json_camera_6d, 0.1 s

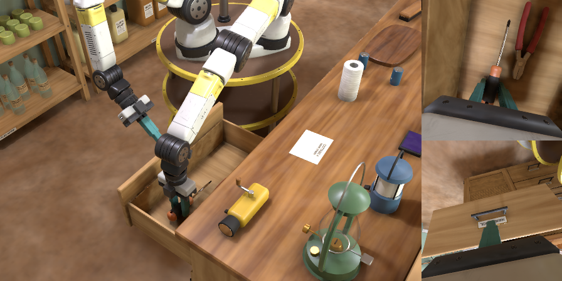R -169 -5 1470, 63 77 10, 61 -57 55, 0. L -95 212 1398, 4 72 69, 79 40 -46, 33. Camera 1144, -3 -72 -69
{"right": {"position": [-0.169, -0.005, 1.470], "rotation": [-0.482, 0.285, 0.828, 0.613, -0.566, 0.552], "gripper": 0.000}, "left": {"position": [-0.095, 0.212, 1.398], "rotation": [0.610, -0.566, 0.554, 0.791, 0.404, -0.459], "gripper": 0.033}}

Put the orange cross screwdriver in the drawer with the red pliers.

{"right": {"position": [-0.169, -0.005, 1.470], "rotation": [-0.482, 0.285, 0.828, 0.612, -0.566, 0.552], "gripper": 0.000}, "left": {"position": [-0.095, 0.214, 1.400], "rotation": [0.610, -0.567, 0.553, 0.791, 0.404, -0.459], "gripper": 0.000}}
